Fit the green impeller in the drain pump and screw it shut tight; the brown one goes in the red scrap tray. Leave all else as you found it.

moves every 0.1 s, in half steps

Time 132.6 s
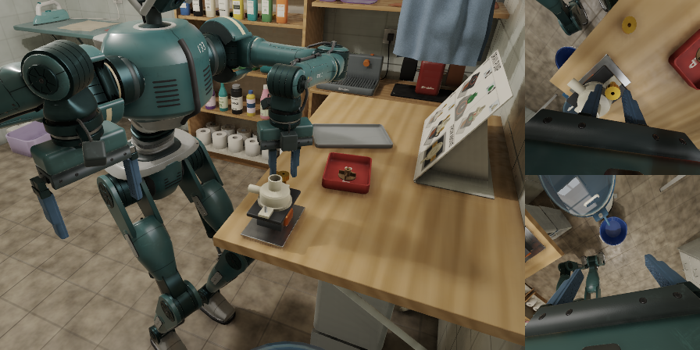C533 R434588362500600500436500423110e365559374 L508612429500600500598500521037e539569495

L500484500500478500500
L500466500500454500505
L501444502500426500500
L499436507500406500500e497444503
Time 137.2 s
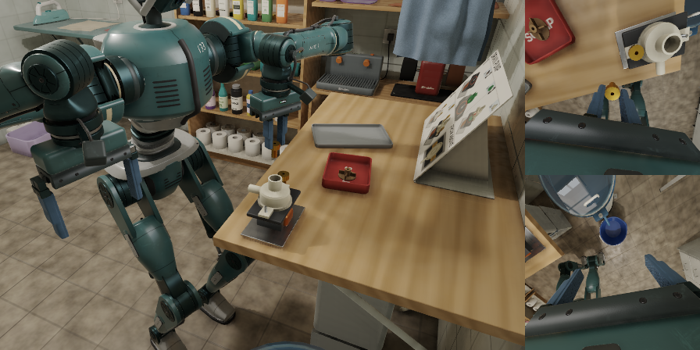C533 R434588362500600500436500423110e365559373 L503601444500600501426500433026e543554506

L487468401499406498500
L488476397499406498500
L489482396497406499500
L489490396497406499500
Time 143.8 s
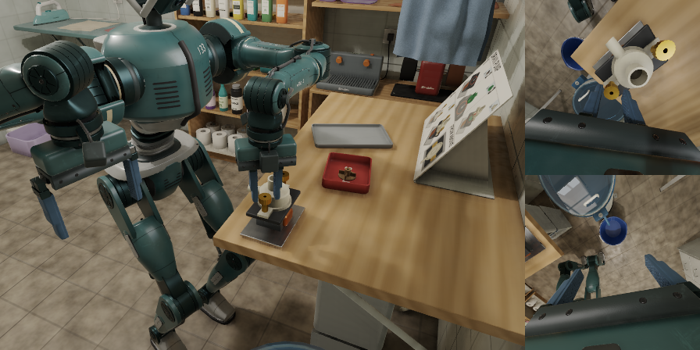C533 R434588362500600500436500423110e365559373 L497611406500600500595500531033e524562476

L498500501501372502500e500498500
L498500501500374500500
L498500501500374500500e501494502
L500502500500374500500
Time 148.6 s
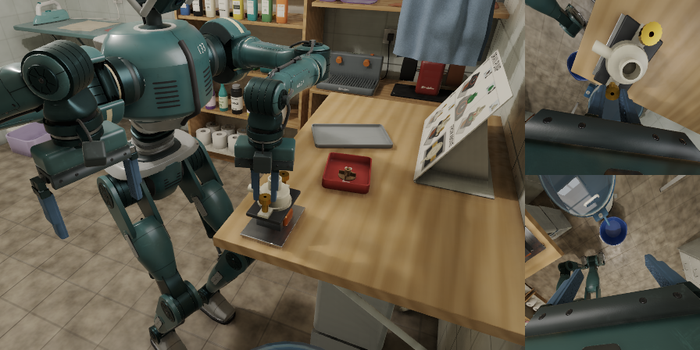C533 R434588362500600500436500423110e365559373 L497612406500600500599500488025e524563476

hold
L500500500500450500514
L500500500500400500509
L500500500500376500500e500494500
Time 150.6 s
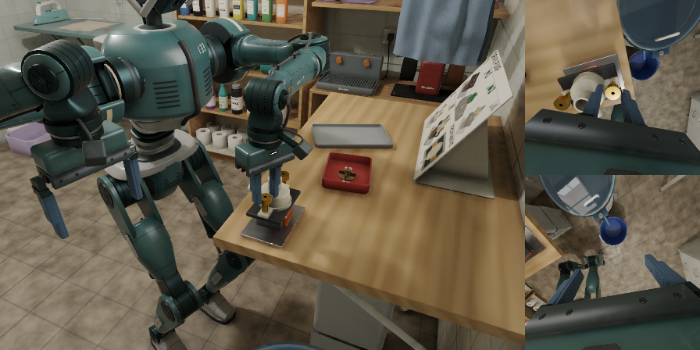C533 R434588362500600500436500423110e365559373 L497611406500600500428500430034e524559476

L500500500499374498500
L500500500500374500500
L500500500498374501495e501490502
L500500500498374501500
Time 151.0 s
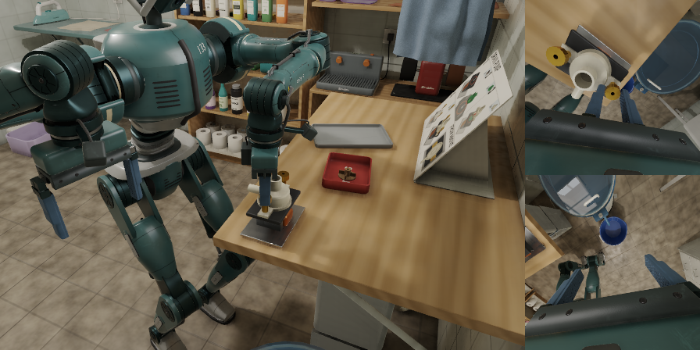C533 R434588362500600500436500423110e365559373 L497611406500600500510500400029e524557476

L501500502500390500488
L500502500500474500500
L501502502500566500500e499500498
L501502502502616499500
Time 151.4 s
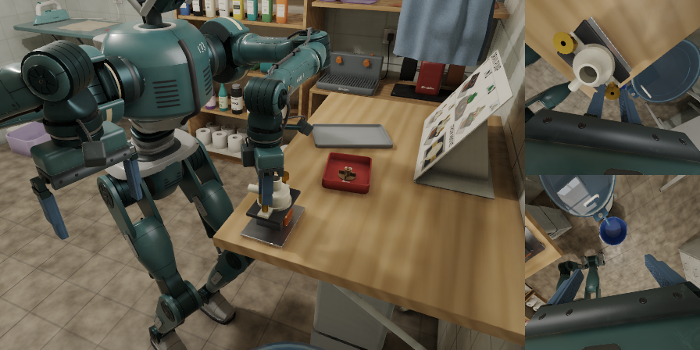C533 R434588362500600500436500423110e365559373 L497611406500600500511500401026e524556476

L501500502502626499500
L501500502502628499500
L501500502502626499500e500504500
L501500502502626499500
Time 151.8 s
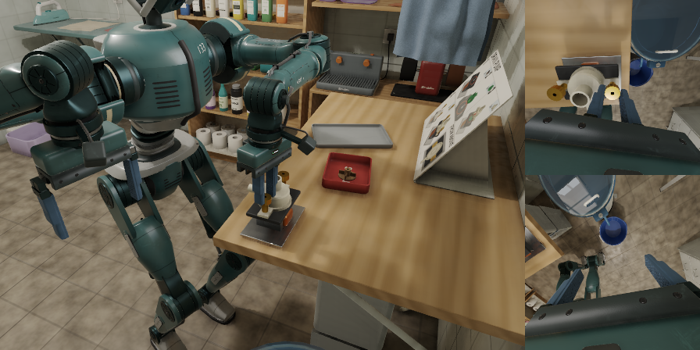C533 R434588362500600500436500423110e365559373 L497611406500600499429500430026e524558476

L501500502502626499500
L501500502502626499500e499504498
L501500502502626499500
L501500502501626497500
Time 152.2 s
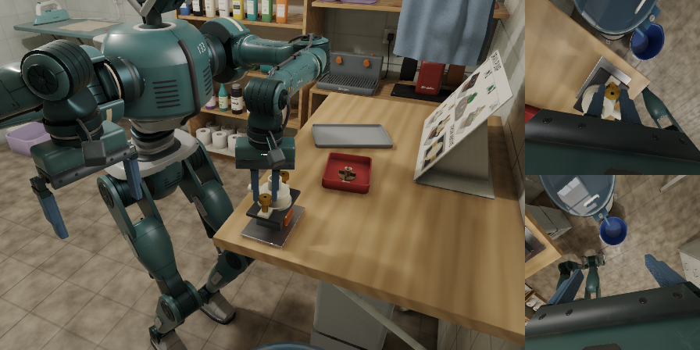C533 R434588362500600500436500423110e365559373 L497611406499600500401499512026e524559476

L501500502501626497500
L501500502501626497500e501504502
L501500502501626497500
L501500502499626498500
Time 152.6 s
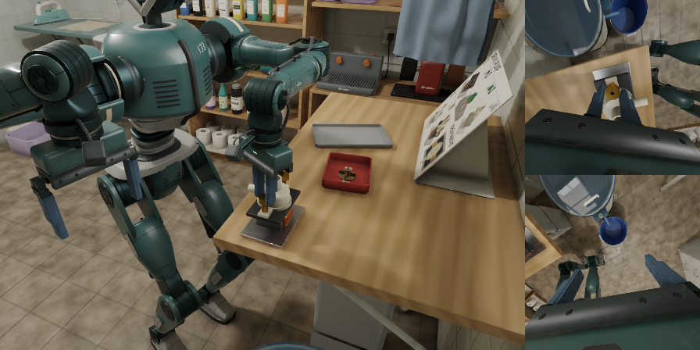C533 R434588362500600500436500423110e365559373 L497612406500600500447500585026e524561475

L501500502499626498500e500500500
L501500502499626498500
L503500501499626498500
L503500501500628500500e503504501
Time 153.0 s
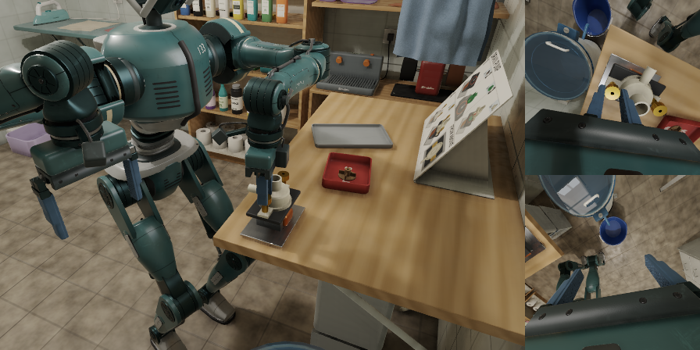C533 R434588362500600500436500423110e365559373 L497612406500600500534500594026e524562475

L503500501500626500500
L503500501500624500500
L503500501499624498500e499500498
L500500500499626498500
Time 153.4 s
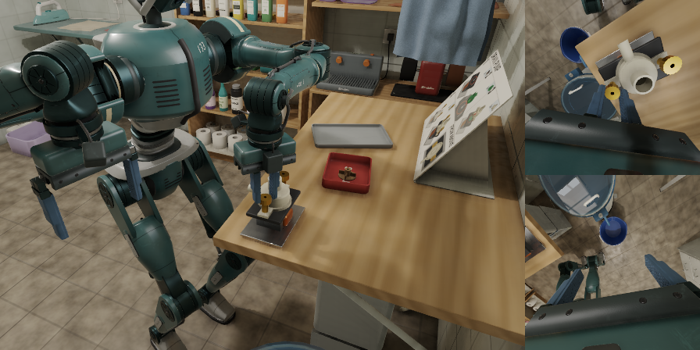C533 R434588362500600500436500423110e365559374 L497612406500600500594500533026e524563475

L500500500500618500500
L500500500502576499500
L500500500500532500500
L500500500500506500500
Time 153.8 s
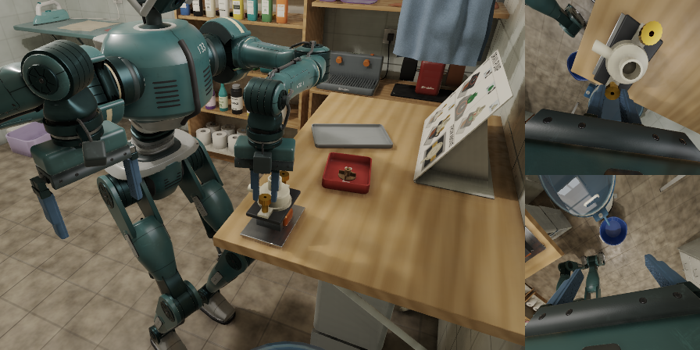C533 R434588362500600500436500423110e365559373 L497612406500600500599500487026e524564475

hold
L500500500500490500515
L500500500500450500507e501494502
L500500500500404500500
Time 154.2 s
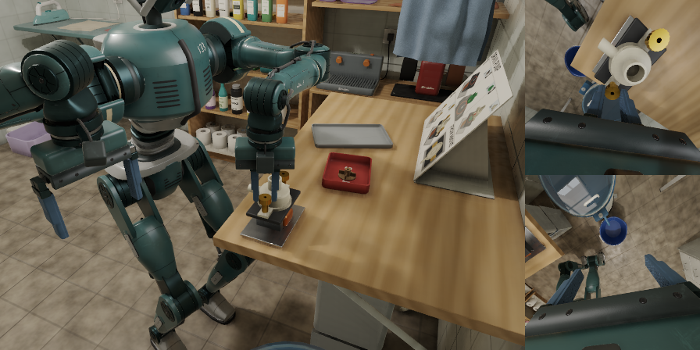C533 R434588362500600500436500423110e365559373 L497612406500600500599500511026e524563475

L500500500500380500500
L500500500500374500500e501496502
L500500500500374500500
L500500500500374500500e501494502
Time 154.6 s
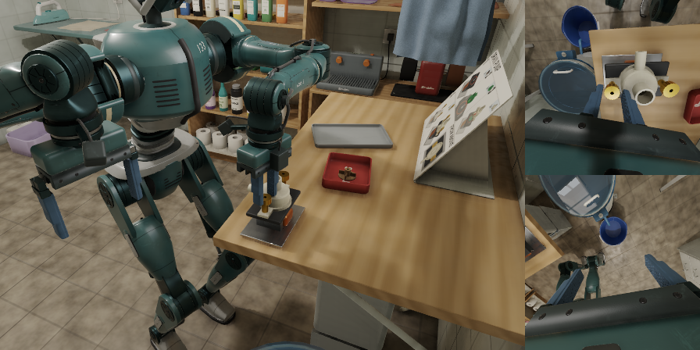C533 R434588362500600500436500423110e365559373 L497612406500600500554500584033e524562475

L500500500500376500500
L500500500500374500500e498490501
L500500500500374500500
L500500500500374500500
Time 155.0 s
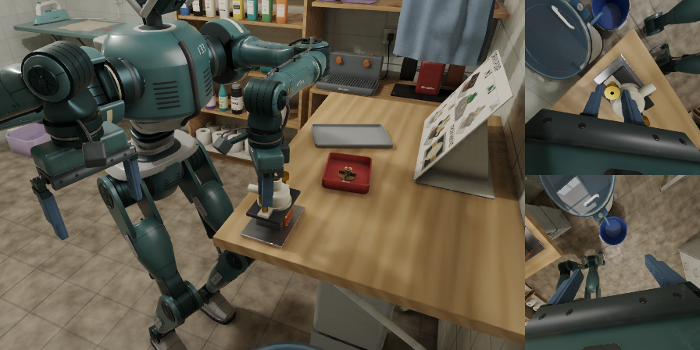C533 R434588362500600500436500423110e365560373 L497612406500600500468500595033e524561476

L500498500500376500500
L500500500500374500500e501494502
L500500500500374500500
L500500500500374500500e499488503
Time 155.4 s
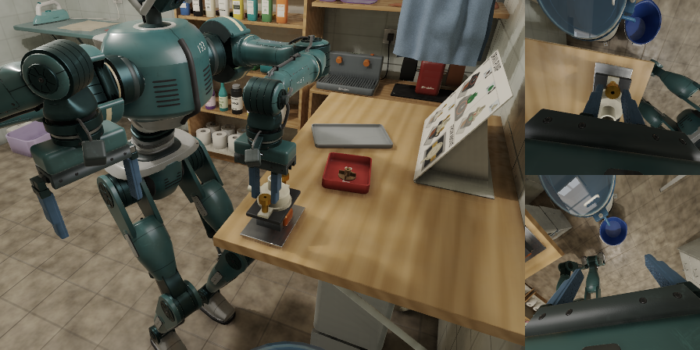C533 R434588362500600500436500423110e365559373 L497612406500600500406500534033e524560475

L500502500498376501500
L500500500498374501500
L501498502500374500500
L501500502501374502500e500490500
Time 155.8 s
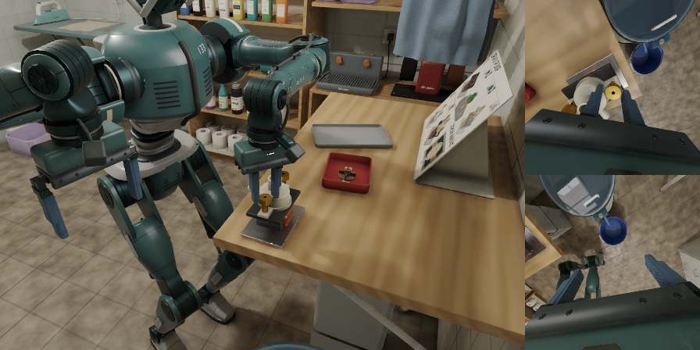C533 R434588362500600500436500423110e365559373 L497612406500600500414501448033e524559476

L500500500500374500500
L500500500500374500500
L500502500500374500500e498492501
L500500500498374501496
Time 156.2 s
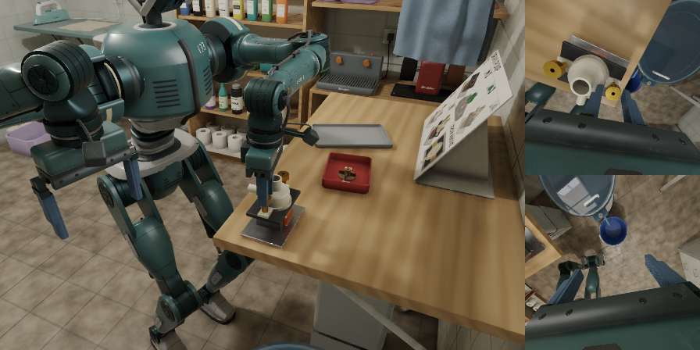C533 R434588362500600500436500423110e365559374 L497612406500600500488500401033e524557476

L500500500498376501500
L500500500500390500485
L502500499500472500500e497492497
L501500502500564500500
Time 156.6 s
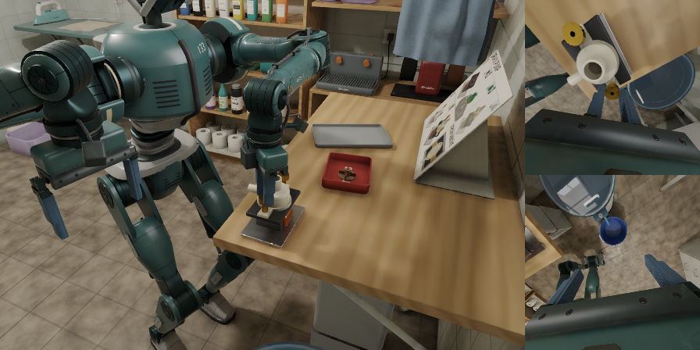C533 R434588362500600500436500423110e365559373 L497612406500600500532500405026e524556476

L501500502500616500500
L501500502500628500500
L501500502502628499500e499506498
L501500502502628499500
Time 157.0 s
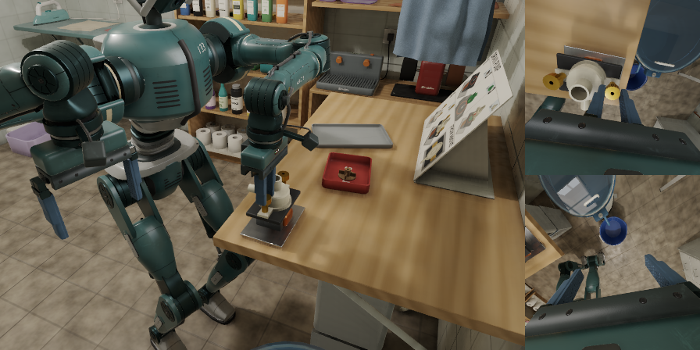C533 R434588362500600500436500423110e365559373 L497612406500600500447500415026e524558476

L501500502500626500500
L501500502500626500500e503508501
L501500502500628500500
L501500502502628499500
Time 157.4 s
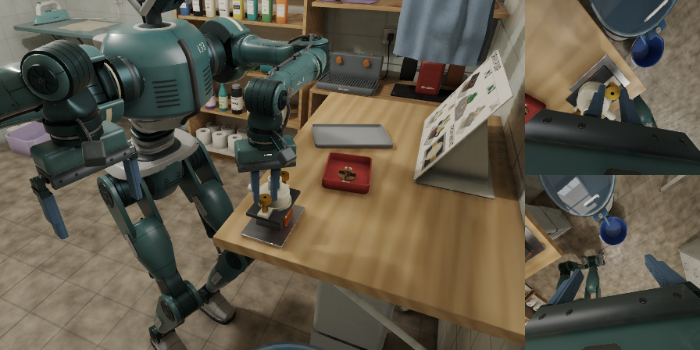C533 R434588362500600500436500423110e365559373 L497612406500600500401500489026e524560476

L501500502501628497500e500506500
L501500502499628498500
L501500502500628500500e500498500
L501500502502626499500
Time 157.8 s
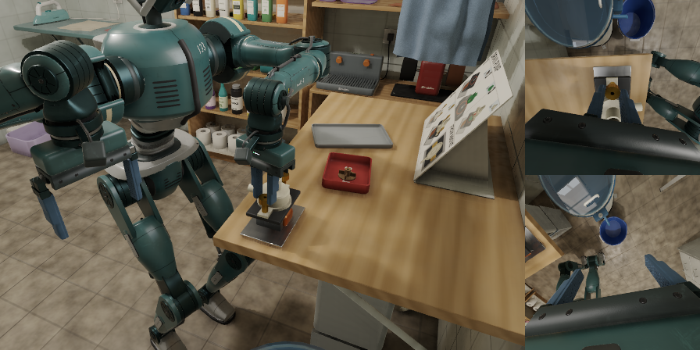C533 R434588362500600500436500423110e365559373 L497612406499600500429500571026e524561476

L503500501501626497500
L503500501499628498500
L503500501500626500500e503506503
L503500501500626500500
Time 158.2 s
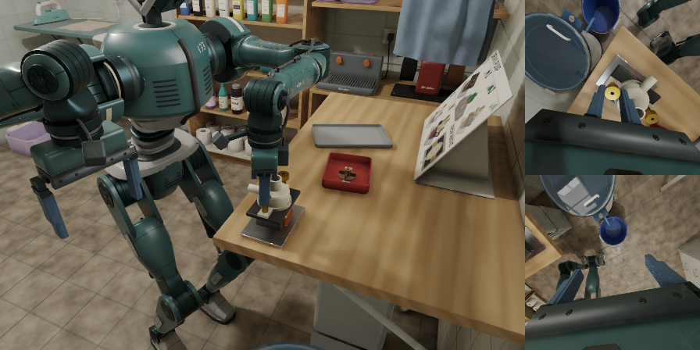C533 R434587362500600500436500423110e365559374 L497612406499600500512500599026e524562475

L503500501499626498500
L503500501499626498500e500500500
L503500501499626498500
L502500499500626500500
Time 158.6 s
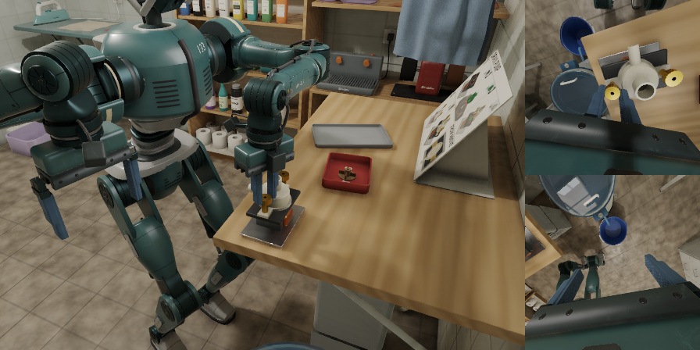C533 R434588362500600500436500423110e365559373 L497612406500600500585500552026e524563476

L502500499500624500500e500500500
L502500499500616500500
L502500499499576498500
L500500500499532498500
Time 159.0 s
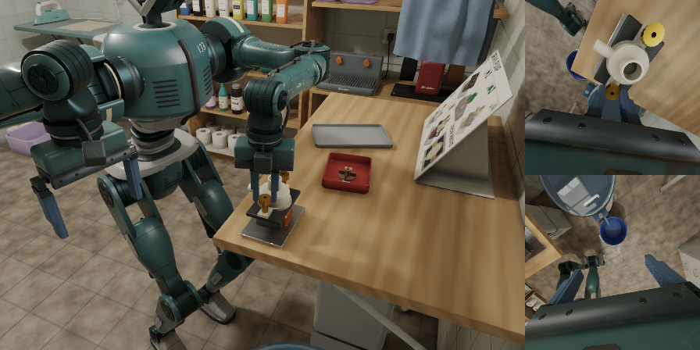C533 R434588362500600500436500423110e365559373 L497612406500600500599500489026e524563475

hold
L500500500500500500500
L500500500500490500514
L500500500500450500507
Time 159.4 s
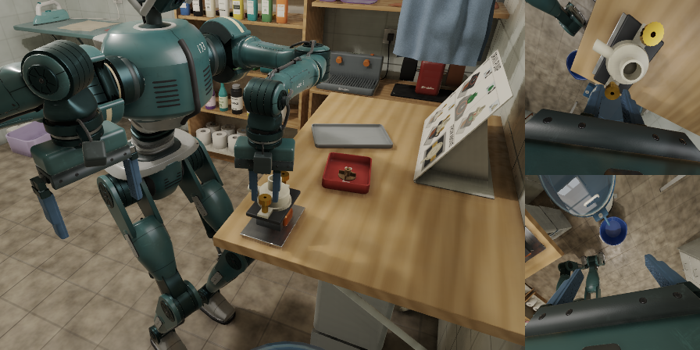C533 R434588362500600500436500423110e365559373 L497612406500600500600500493034e524563476

L500500500500408500500
L500500500500384500500e501496502
L500500500500378500500
L500500500500376500500e498488501
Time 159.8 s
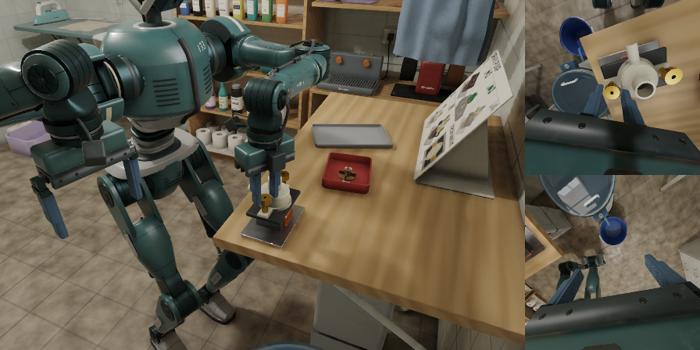C533 R434588362500600500436500423110e365558374 L497612406500600500573500568033e524563475

L500500500500376500500
L500498500500378500500
L500498500500378500500
L500502500500378500500e501496502
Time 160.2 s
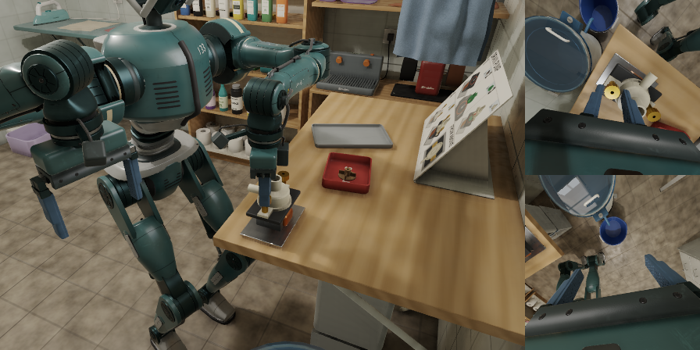C533 R434588362500600500436500423110e365559373 L497612406500600500495500600033e524562475

L500500500498376501500
L500500500498376501500
L500502500501378502500e498492501
L500500500501378502500
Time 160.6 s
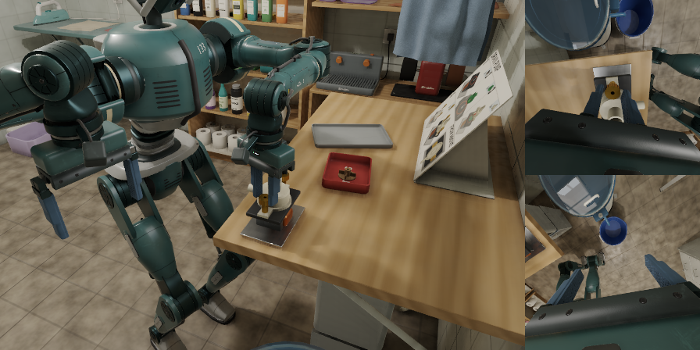C533 R434588362500600500436500423110e365559373 L497612406500600500420500560033e524561476

L500498500500378500500
L500498500500376500500
L500500500500378500500
L500502500500378500500e501492502
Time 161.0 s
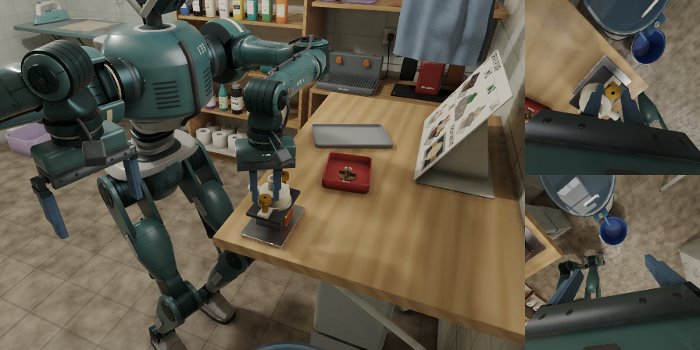C533 R434588362500600500436500423110e365559373 L497612406500600500403500477033e524560476

L500500500500378500500
L500500500500378500500
L500502500500376500500e499490503
L500500500500378500500
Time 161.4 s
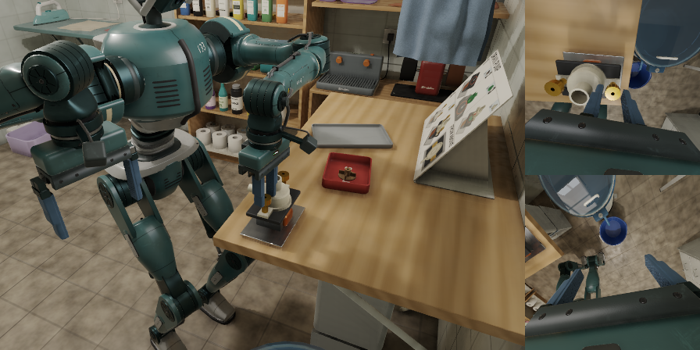C533 R434588362500600500436500423110e365559374 L497612406500600501456501410033e524559476

L500498500498378501500
L500500500498378501500
L501500502500376500496e498486501
L501500502500376500500
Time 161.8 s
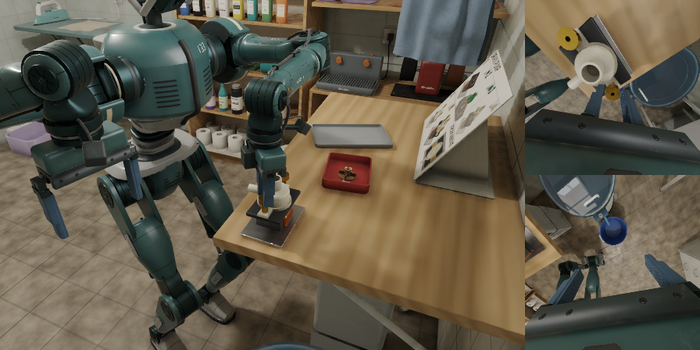C533 R434588362500600500436500423110e365559373 L497612406500600500541500409029e524557476

L500500500500386500500
L500500500500428500500
L500500500500470500500
L500500500
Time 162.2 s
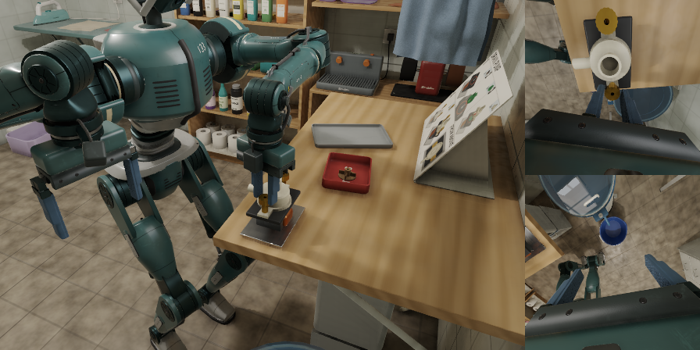C533 R434588362500600500436500423110e365559373 L497612406500600500576500435029e523556476

hold
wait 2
L500500500500550500484
L500500500500600500500e503506501
L500500500500624500500
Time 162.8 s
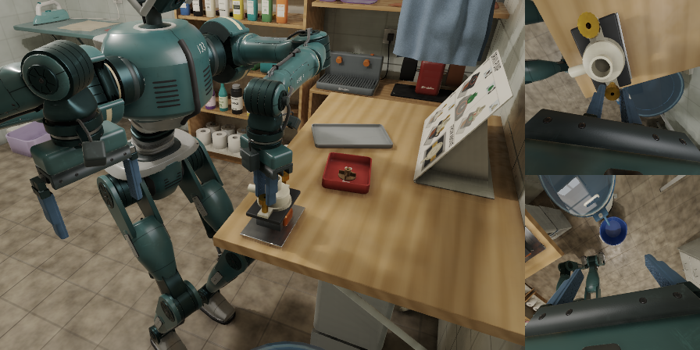C533 R434588362500600500436500423110e365559373 L497612406500600500550500413026e524556476

L500500500500626500500
L500500500500626500500e499504498
L498500501500626500500
L499500503500626500500
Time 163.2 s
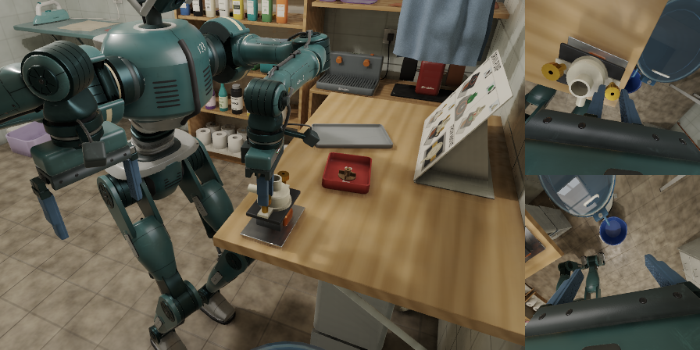C533 R434588362500600500436500423110e365559373 L497612406500600500463500407026e524558476

L499500503500626500500
L499500503500626500500e502508499
L501500502502626499500
L502500504502626499500
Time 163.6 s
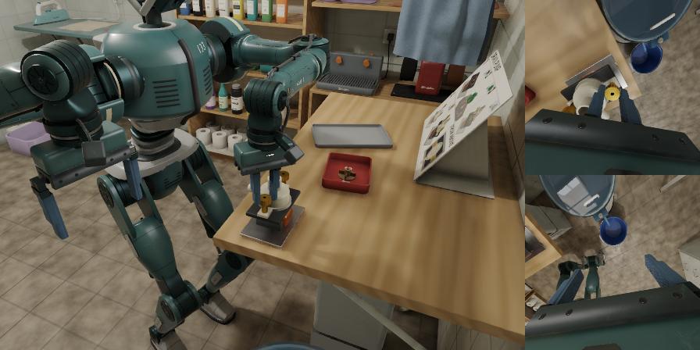C533 R434588362500600500436500423110e365559373 L497612406500600500404500471026e524560476

L502500504502626499500e500504500
L502500504501626497500
L503502503499626498500
L503502503499626498500e503504501
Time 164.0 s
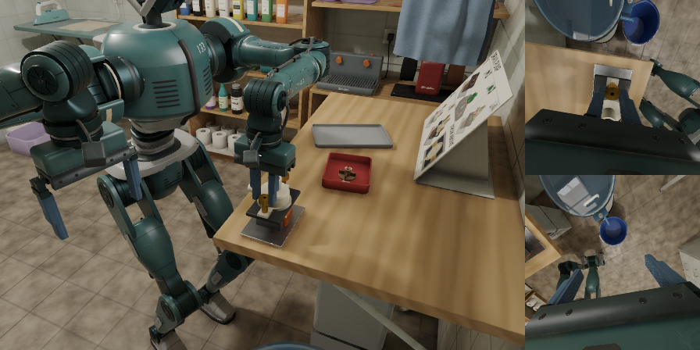C533 R434588362500600500436500423110e365559373 L497612406499600500418500557026e524562476

L503504503501626497500
L503504503501624497500
L505506502501620497500e501502502
L504506500499598498500
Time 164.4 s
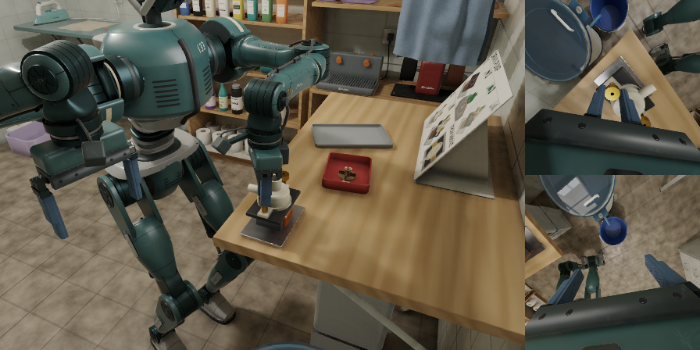C533 R434588362500600500436500423110e365559374 L497612406499600500491500600026e524562475

L504506500499576498500
L504506500499562498500
L504506500499558498500
L504506500499558498500
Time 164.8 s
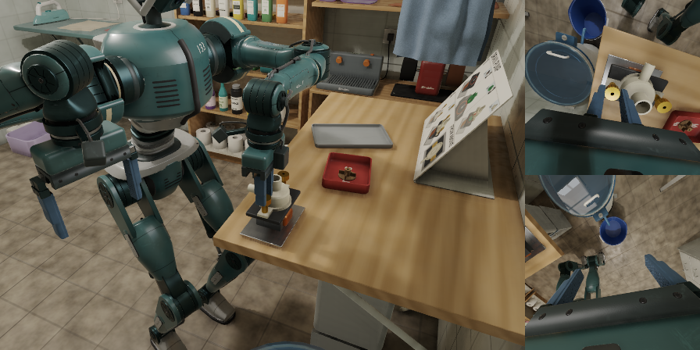C533 R434588362500600500436500423110e365559373 L497612406500600500540500592026e524563475

L504506500500558500500
L504506498500558500500e500498500
L504506498500558500500
L504506498499558498500
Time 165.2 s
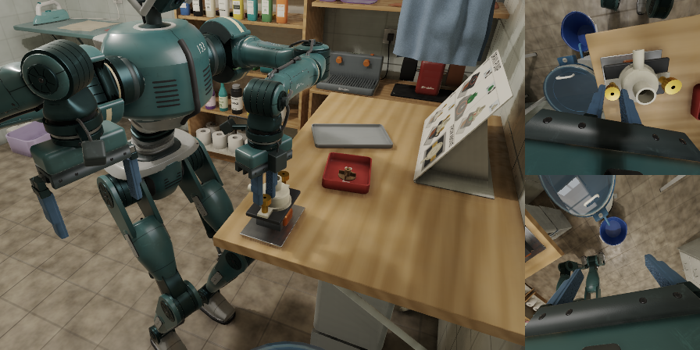C533 R434588362500600500436500423110e365559373 L497612406499600500574500568026e524563475

L504506498499558498500
L504506498499558498500
L504506498500558500500
L502506499500560500500
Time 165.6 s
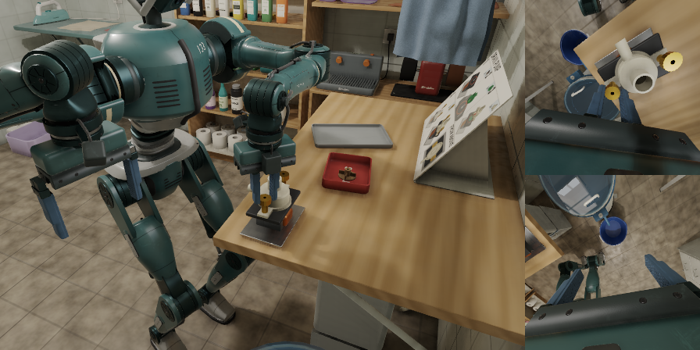C533 R434588362500600500436500423110e365559373 L497612406500600500595500532026e524564475

L503506501500558500500e499496498
L503504501501556497500
L503504501502550499500
L503504501500534500500
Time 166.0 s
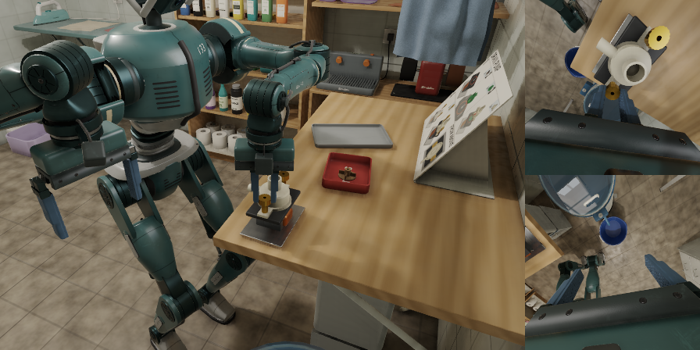C533 R434588362500600500436500423110e365559373 L497612406500600500600500494025e524563475

hold
L500500500500498500500
hold
hold
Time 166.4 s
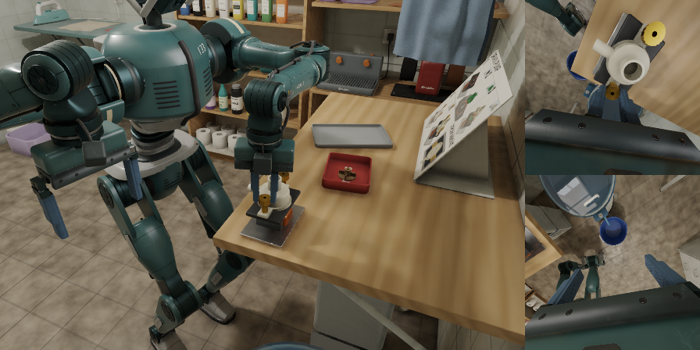C533 R434588362500600500436500423110e365559373 L497612406500600500600500490025e524563476

hold
hold
L502500499500498500515
L502500499500498500512
hold
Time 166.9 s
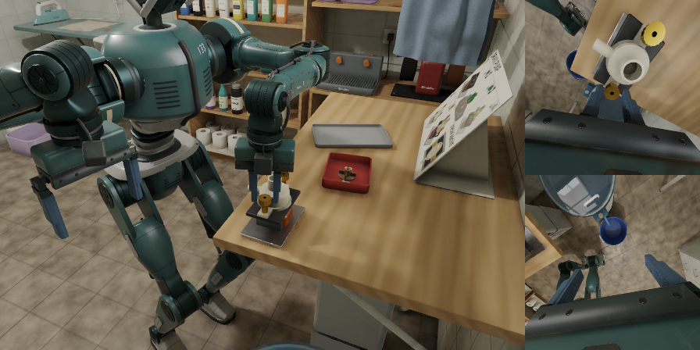C533 R434588362500600500436500423110e365559373 L497612406500600500600500491037e524563475

hold
hold
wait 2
L500484500500490500500
L500466500500474500534
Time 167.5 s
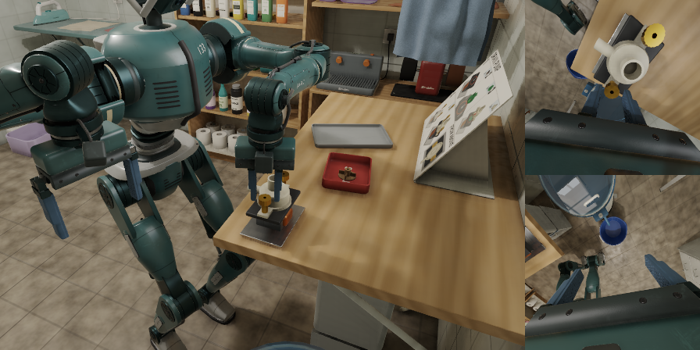C533 R434588362500600500436500423110e365559373 L497610406500600500600500496037e524563475

L498438501500442500500
L494420502500414500500
L485412506500398500500e487444499
L478420509502396499500e483444501
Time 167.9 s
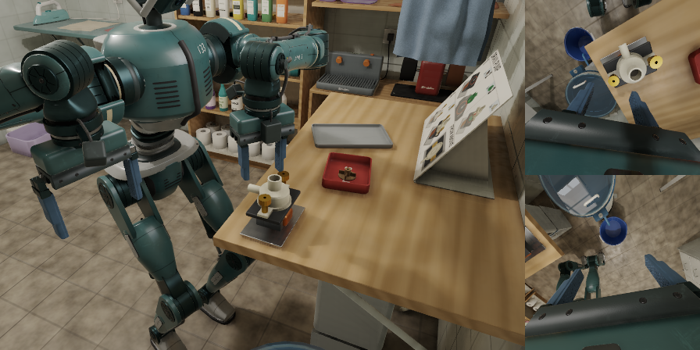C533 R434588362500600500436500423110e365559373 L495594407500600500584500554068e522555475

L477442512502394499500e488460503
L478468509500402500500e492476501
L487486505500438500500
L496496502500476500500
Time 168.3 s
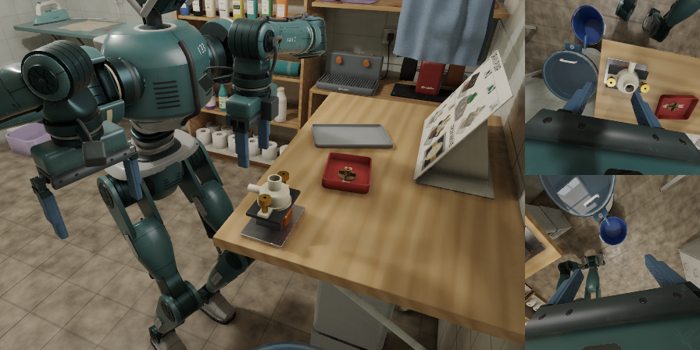C533 R434588362500600500436500423110e365559373 L492588408500600500543500590071e520548476

hold
hold
L500500500500500500500
hold
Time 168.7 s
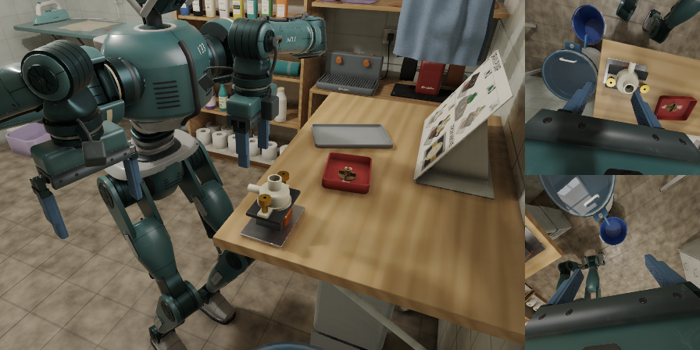C533 R434588362500600500436500423110e365559373 L492588408500600500543500590071e520548476

hold
hold
hold
hold
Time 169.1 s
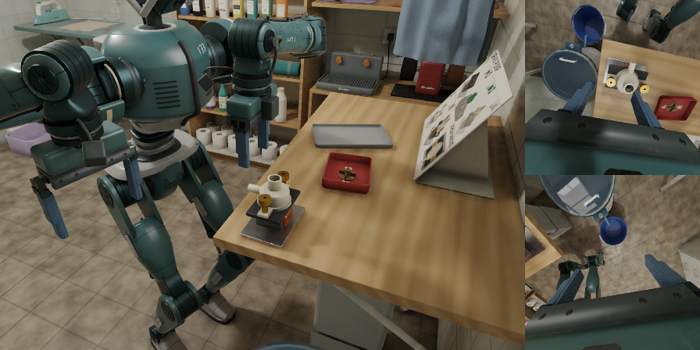C533 R434588362500600500436500423110e365559373 L492588408500600500543500590071e520548476

done
